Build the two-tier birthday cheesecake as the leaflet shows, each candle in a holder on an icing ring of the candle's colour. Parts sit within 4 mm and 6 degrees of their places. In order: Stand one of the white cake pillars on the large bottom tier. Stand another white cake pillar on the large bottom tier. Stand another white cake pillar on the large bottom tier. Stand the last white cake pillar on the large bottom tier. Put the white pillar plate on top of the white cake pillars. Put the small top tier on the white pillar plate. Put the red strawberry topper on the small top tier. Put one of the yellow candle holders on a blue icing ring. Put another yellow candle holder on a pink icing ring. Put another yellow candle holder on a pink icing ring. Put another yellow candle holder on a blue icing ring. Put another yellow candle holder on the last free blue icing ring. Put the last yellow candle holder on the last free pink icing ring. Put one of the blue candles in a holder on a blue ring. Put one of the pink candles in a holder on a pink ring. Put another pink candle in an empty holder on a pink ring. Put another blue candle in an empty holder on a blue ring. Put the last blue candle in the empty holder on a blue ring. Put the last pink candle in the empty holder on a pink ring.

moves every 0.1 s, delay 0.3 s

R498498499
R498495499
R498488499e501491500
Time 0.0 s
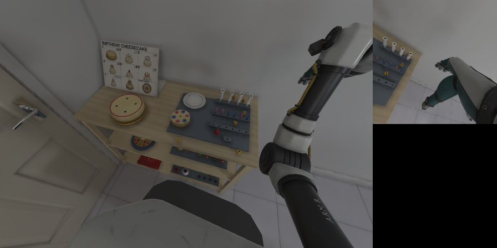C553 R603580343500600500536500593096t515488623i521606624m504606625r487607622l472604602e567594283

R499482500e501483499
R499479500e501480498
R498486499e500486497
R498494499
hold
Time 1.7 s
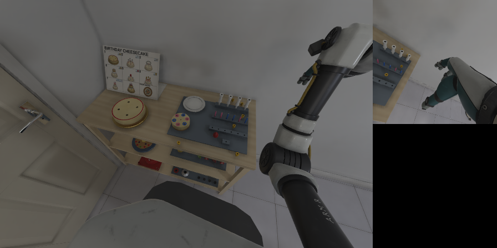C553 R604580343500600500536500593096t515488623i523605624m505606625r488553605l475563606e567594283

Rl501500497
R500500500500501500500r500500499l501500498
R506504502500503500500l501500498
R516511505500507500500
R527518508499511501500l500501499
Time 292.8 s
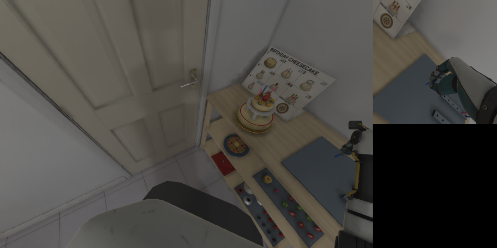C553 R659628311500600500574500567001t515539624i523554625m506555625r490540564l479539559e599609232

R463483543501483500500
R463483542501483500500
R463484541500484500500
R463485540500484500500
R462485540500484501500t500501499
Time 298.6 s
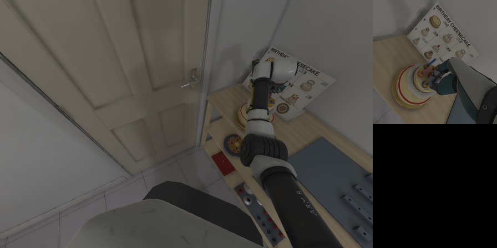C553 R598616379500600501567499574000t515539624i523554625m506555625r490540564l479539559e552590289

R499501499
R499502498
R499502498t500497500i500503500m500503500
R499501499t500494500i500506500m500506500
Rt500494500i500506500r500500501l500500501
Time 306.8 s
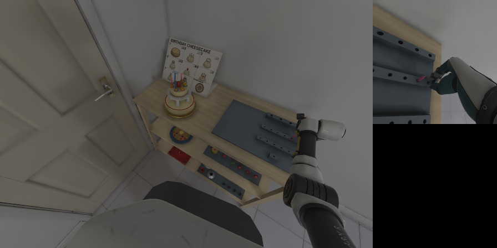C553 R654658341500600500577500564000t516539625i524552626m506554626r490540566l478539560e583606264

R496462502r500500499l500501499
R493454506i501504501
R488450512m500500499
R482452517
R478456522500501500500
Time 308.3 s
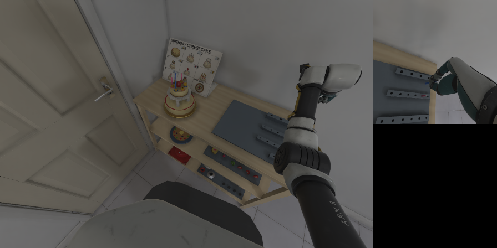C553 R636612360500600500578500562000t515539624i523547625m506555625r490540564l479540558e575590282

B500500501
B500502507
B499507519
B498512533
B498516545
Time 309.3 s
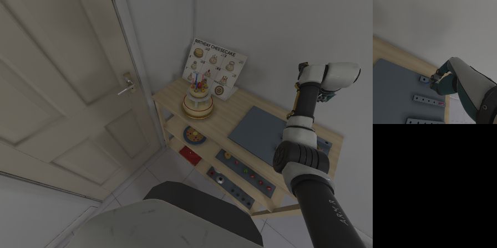C553 R635612361500600500578500562000t515539624i523547625m506555625r490540564l479540558e577590280

B495526574
B496525571
B497523564
B497519555
B498515542
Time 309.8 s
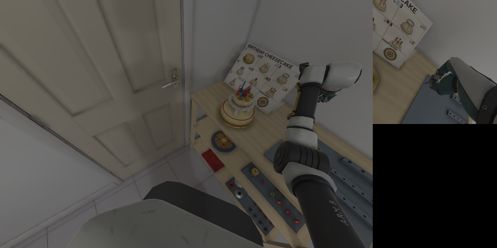C553 R636612360500600500578500562000t515539625i523547625m506555625r490540564l479540558e578590279

B499511531
B499505516
hold
hold
hold
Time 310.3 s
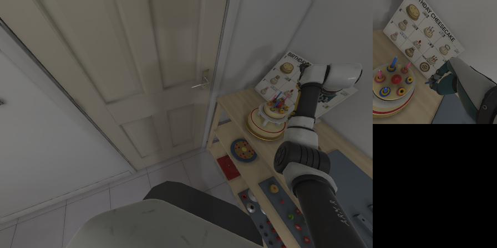C553 R637612360500600500578500562000t515539625i523547625m506555625r490540564l479540558e577590281

hold
hold
R493495504499500500500
R489492508498501501500
R484491515496501503500
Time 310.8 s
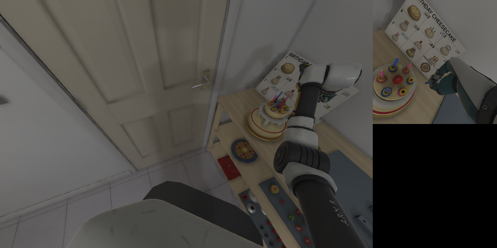C553 R636612360500600500578500562000t515539625i523547625m506555625r490540564l479540558e575590282

R480492520495501503500
R482499518496501502500
R487506512497501502500
R494506504
hold
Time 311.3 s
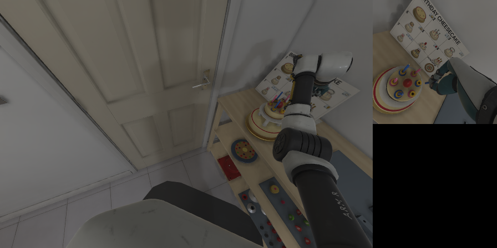C553 R630610367496600494579507561000t515539625i523547625m506555625r490540564l479540558e572582288

hold
hold
hold
R498500499501500500500
R498502499
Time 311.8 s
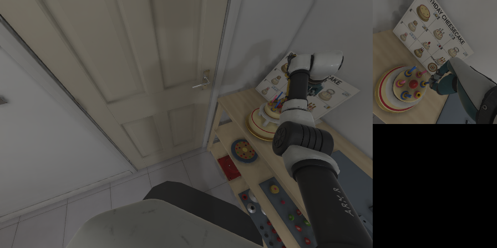C553 R628612369495600492579509560000t515539625i523547625m506555625r490540564l479540558e571578290

R499504498501500500500
R499505498
R498506499
R498505499
hold
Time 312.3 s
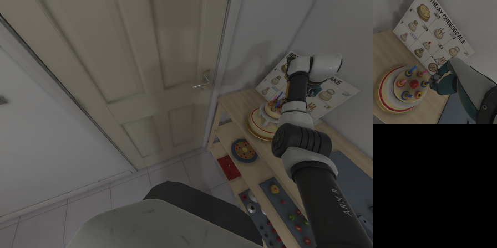C553 R628614369494600494579508560000t515539625i523547625m506555625r490540564l479540558e571579289

R498500499
hold
hold
hold
R500500499500500504500
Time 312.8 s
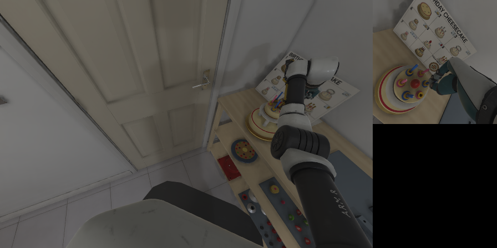C553 R628616369494600494579508560000t515539625i523547625m506555625r490540564l479540558e571581289

R500502498501500507500i501503501
R501502498501500505500i500501500
R499502499t500499500m500501500
R499501500t500498500i500502501m500503500
R498501500t500501500i500502501m500501500
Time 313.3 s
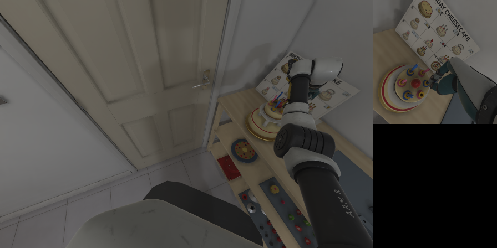C553 R628617369488599494579513560000t515539625i523548625m506555625r490540564l479540558e572579289

R499501499t501500500i500505501m500503500
Rt501494500i500513502m500506501r500500501l500500501
Ri501513500m500506500
R498496499m500503500
R498489498t500498500
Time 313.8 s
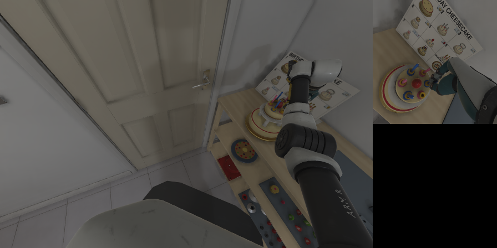C553 R628619369488599494579513561001t515537625i522549625m506558625r490540564l479540558e573579289

R499482498r500500501
R501471497l500500501
R503465494500498499500
R509470487501495499500
R516484481501493498500
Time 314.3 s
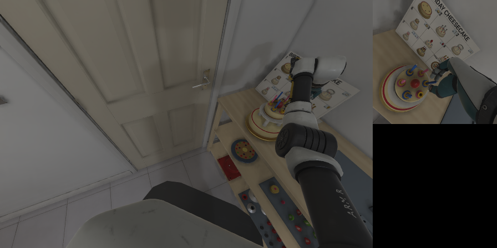C553 R628614368488599494579513561016t515531625i523561625m506562625r490540566l479540559e573578289

R519495479501493498500
R517499482501494498500
R509499488501496499500
hold
hold
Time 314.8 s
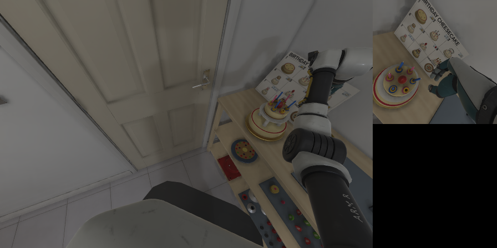C553 R636605361491600495573510568016t515531625i523562625m506562625r490540566l478540560e578580286

hold
hold
B500499497
B501497488
B502494475
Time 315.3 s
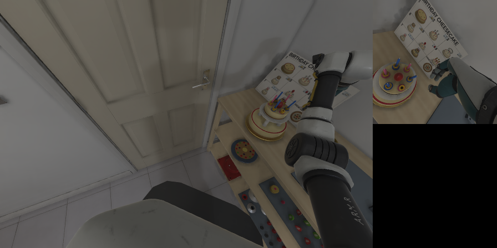C553 R637605359492600496571509570016t515531625i523562625m506562625r490540566l478540560e580582284

B504491461
B505489449
R500499499 B505486439
B505484432
B506483427
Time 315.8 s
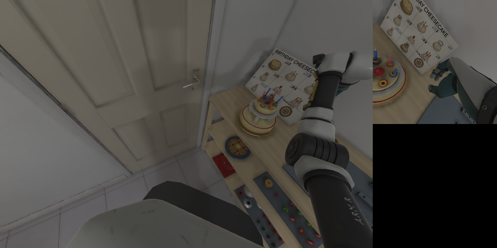C553 R638605359492600496571509570016t515531625i523562625m506562625r490540566l478540560e579582285

B506483425
B506482424
B505483427
B505485433
B505486440
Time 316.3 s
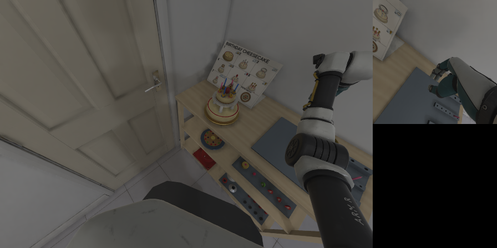C553 R638606359492600496571509570016t515531625i523562625m506562625r490540566l478540560e577583286

B504488449
B503491461
B502495474
B501498488
hold
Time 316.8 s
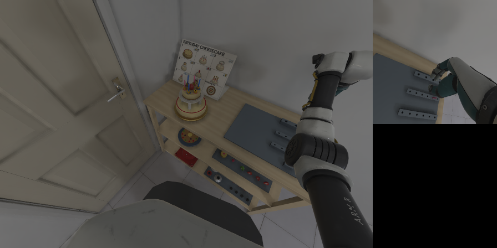C553 R637606359492600496571509570016t515531625i523562625m506562625r490540566l478540560e578583285

hold
hold
hold
R502504496500499500500
R504510493501498499500
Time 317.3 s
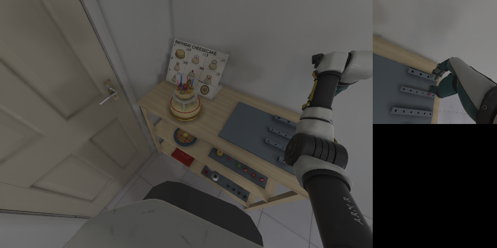C553 R637605360492600496571509570016t515531625i523562625m506562625r490540566l478540560e580583284

R509522488501496499500
R514531483501494498500
R519541478502493498500
R520545475502492497500
R521547475502491497500
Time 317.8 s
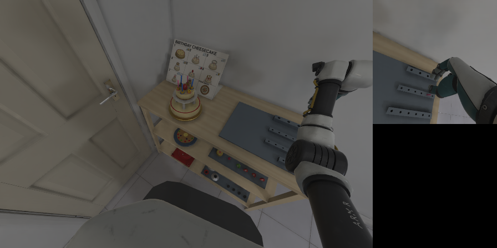C553 R641612356493600496568508573016t515531625i523562625m506562625r490540566l478540560e581586281

R521546476502491497500
R519544478502492498500
R515540481502494498500
R509532487501496498500
R503522493501498499500
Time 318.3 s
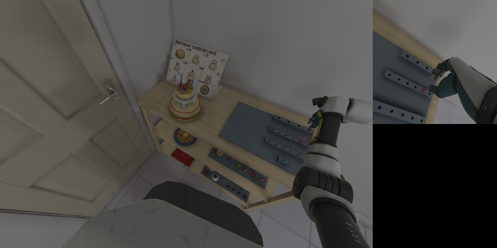C553 R652637345498600498557502582016t515531625i523562625m506562625r490540566l478540560e587599267

R500510498
R499501499
hold
hold
R499498499
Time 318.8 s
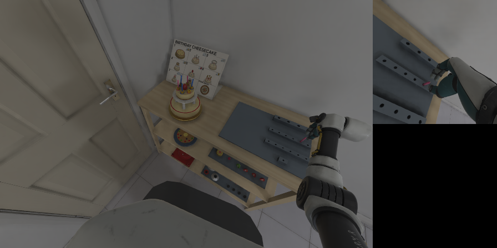C553 R656650341500600500552500585016t515531625i523562625m506562625r490540566l478540560e589603261

R499501499
R499506499
R499511499
R499514500
R499513500
R498510500
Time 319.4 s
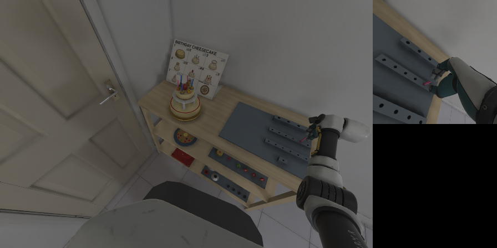C553 R656652340500600500553500585016t515531625i523562625m506562625r490540566l478540560e589603261

R498505499
R498501499
hold
hold
Rt500506499i500496500m500495500
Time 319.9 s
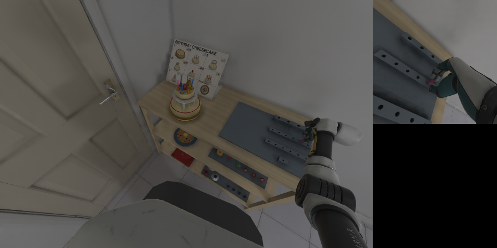C553 R656658340500600500553500585016t515531625i523562625m506562625r490540566l478540560e589602263

hold
Rt500506500i500496500
Rt500504500i500495500m500495500
Rt500503500m500495500
Rt500504500i500495500m500495500
Rt500504500i500495500m500496500
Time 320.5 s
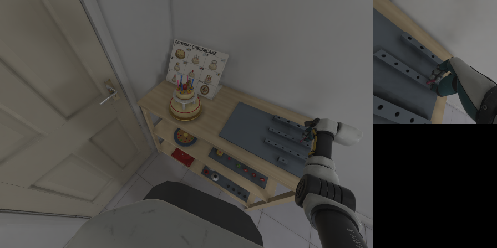C553 R656658340500600500553500585006t515537624i523558625m506557625r490540566l478540560e589602263

Rt500501500i500500499m500500499r500500499
R498495499l501500499
R498489499
R497477500t500502499i500499500m500499500r500500499
R495464500500499500500l500500499
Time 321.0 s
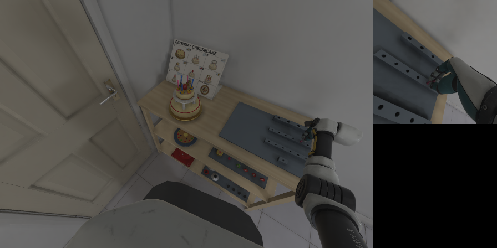C553 R656658341500600500553500585000t515539625i524553625m506553625r490540566l478540560e589602263

R488455503500496500500
R477451508500493500500
R468452512500490500500
R464454514500489500500
R462455515499488500500
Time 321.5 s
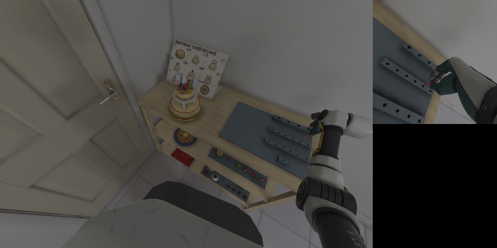C553 R653643342500600500550500587000t515539624i524554625m506553625r490540565l479540558e589603261

R462455515499488500500
R463454514500488501500
R465456513500489501500
R471462512500490500500
R478471509500493500500
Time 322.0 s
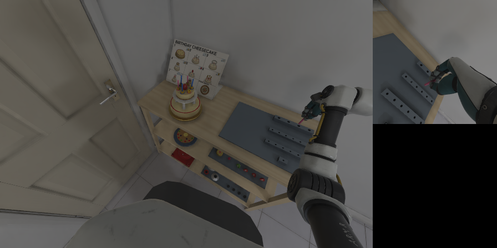C553 R635620349501600500531500595000t515539624i524554625m506553625r490540565l479540558e585602266

R486481505500495500500
R493491502
hold
R499499499500500501500
hold
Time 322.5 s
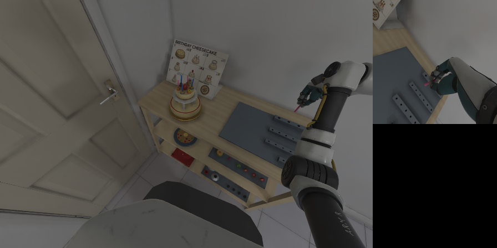C553 R624605354500600500518500598000t515539624i524554625m506553625r490540565l479540558e581597274

hold
hold
B500503507
B499507519
B498512533
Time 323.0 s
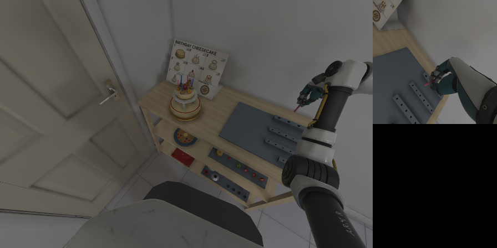C553 R624605354499600500518500598000t515539624i524554625m506553625r490540565l479540558e581596274

B498516545
B498520556
B497524565
R499498499 B496526572
B495527576
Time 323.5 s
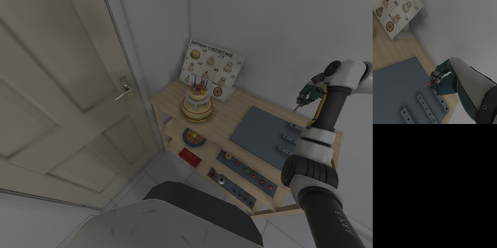C553 R623605354499600500518500598000t515539624i524554625m506553625r490540565l479540558e582596273

B495527575
B496527573
B496526570
B497523563
B497519553
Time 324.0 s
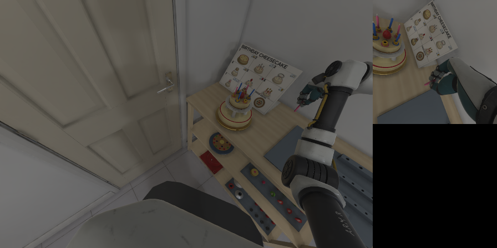C553 R624605353499600500518500598000t515539624i524554625m506553625r490540565l479540558e584596271

B498515542
B499510529
B500505516
hold
hold
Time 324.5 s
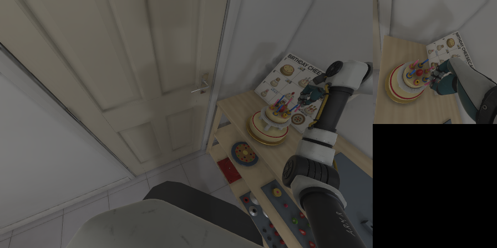C553 R625605353500600500518500598000t515539624i524554625m506553625r490540565l479540558e583596272

hold
hold
hold
hold
hold
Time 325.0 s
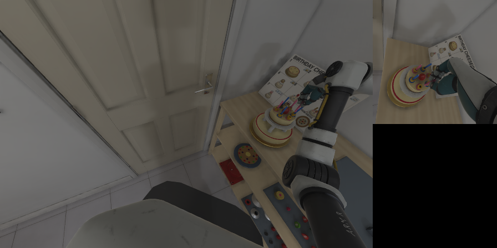C553 R624605354499600500518500598000t515539624i524554625m506553625r490540565l479540558e581596274

hold
hold
R498500498502500499500
R498502497503500499500
R498506497505500499500
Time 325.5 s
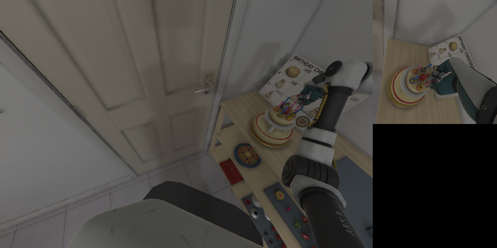C553 R624605354499600500518500598000t515539624i524554625m506553625r490540565l479540558e581596274

R498510496506501498500
R498513496
R499512498502500499500
R499507499
R498502499501500500500
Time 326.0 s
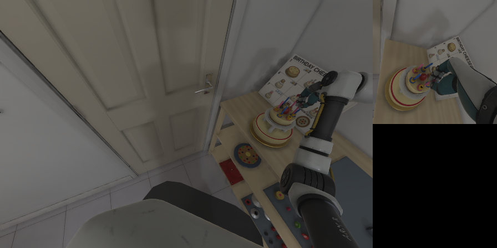C553 R624609353502600507519492598000t515539624i524554625m506552625r490540565l479540558e581601270

hold
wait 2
R498500500
R498502500
R498504500
R498505499
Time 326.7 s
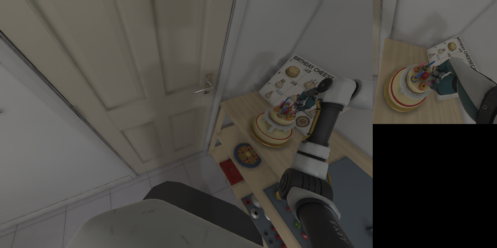C553 R624612352502600509519491598000t515539624i524554625m506552625r490540565l479540558e580604268

R498506499
R498505499
R498503499
hold
hold
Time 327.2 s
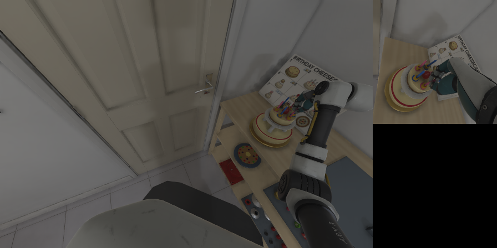C553 R624615352502600509519491598000t515539624i524554625m506552625r490540565l479540558e580606267

hold
R499500500
R499502500
R499503499t500501500
R499502499t500499500i500501500m500502500r500500501l500500501
R499501499i500502500m500503500
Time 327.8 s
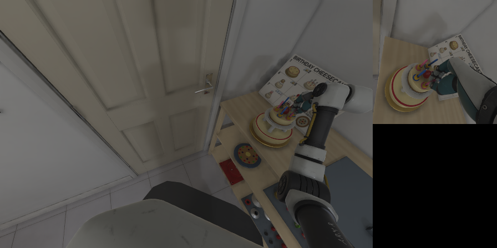C553 R624616353502600509519491598000t515539624i524554625m506552625r490540565l479540558e580606266

R499502500t500494500i500506500m500508500
Rt500492500i500509500m500511501
R498500500t500494500i500507500m500508500
R498498499i500503500m500503500
R498495499
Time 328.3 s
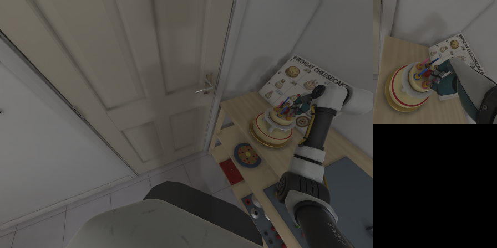C553 R624618353502600509519491598003t515538624i524556625m506556625r491540566l479540559e579607266

R498490499
R498485500
R499475500
R499467500499501500500
R499468499500504500500
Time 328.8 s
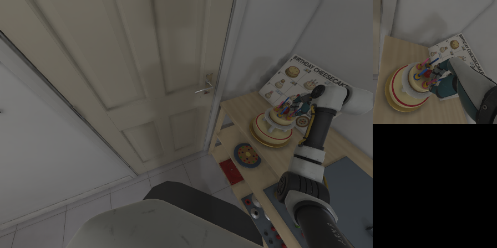C553 R624618352502600509519491598015t515532624i524562625m506563625r491540566l479540559e579607266

R500476498500507500500
R501486498500511500500
R503492498499514501500
R504496498499517501500
R505498498499518501500
